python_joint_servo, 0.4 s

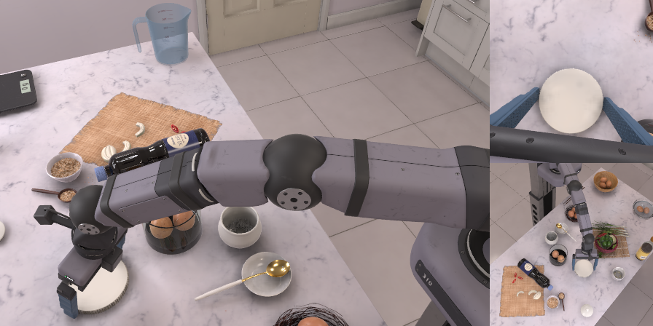R joints 31 79 41 -6 45 21, 611 -350 16, 19 -21 -96, -73 -68 0, 128. Torso joints 910. Camera 520 163 809, -27 -63 -73, -92 40 0
arm.servo_j([0.533, 1.377, 0.713, -0.113, 0.780, 0.360])
arm.gripper.move(0.128)
torso.move(0.910)

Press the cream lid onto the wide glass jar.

arm.servo_j([0.534, 1.371, 0.719, -0.113, 0.781, 0.359])
arm.gripper.move(0.098)
